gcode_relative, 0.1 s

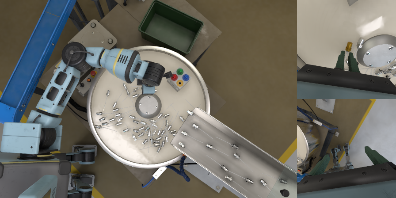R 395 -176 283, 0 0 -100, 0 -100 0, 110. L 470 497 18, -19 -1 -98, 8 -100 0, 13. Base. Camera 498 290 1042, 0 14 -99, 100 5 0

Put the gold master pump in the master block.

T2 G91 G1 X0.0 Y0.0 Z0.0 A0.0 B0.0 C0.0 S0.0
